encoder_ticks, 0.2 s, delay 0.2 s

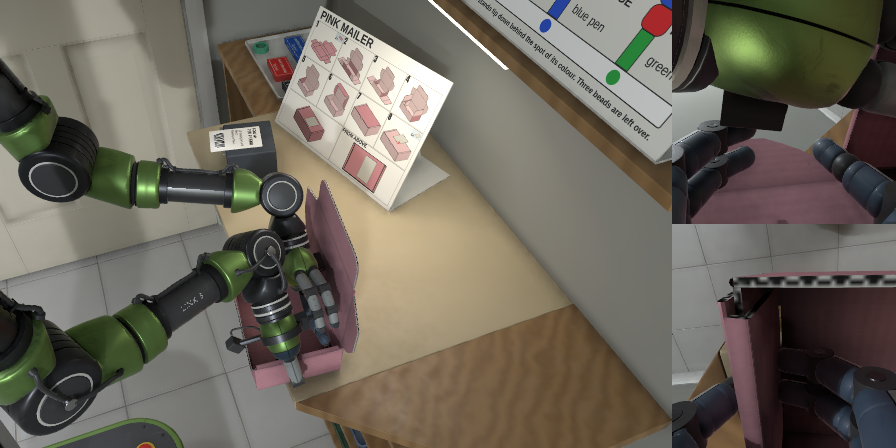R joints -29 4 80 -39 -99 -58, 458 -105 20, 12 -2 -99, 2 100 -2, 3, tips 0 -18 145, 12 3 140, -12 1 139. L joints -17 13 68 38 -72 -82, 514 -113 119, 0 -98 -22, 0 22 -98, 40, tips 0 29 146, 12 -28 147, -12 -28 146. Torso joints 707. Base. Camera 293 -685 961, 27 66 -70, 93 -38 1
1721,2093,2953,1607,920,1385,3,0,-18,145,12,3,140,-12,1,139,1856,2194,2816,2477,1229,1113,40,0,29,146,12,-28,147,-12,-28,146,707,0,0,2048

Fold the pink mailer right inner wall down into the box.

1724,2096,2937,1610,933,1391,0,0,6,134,12,-12,133,-12,-17,127,1848,2205,2780,2489,1256,1099,40,0,29,146,12,-28,146,-12,-28,146,707,0,0,2048
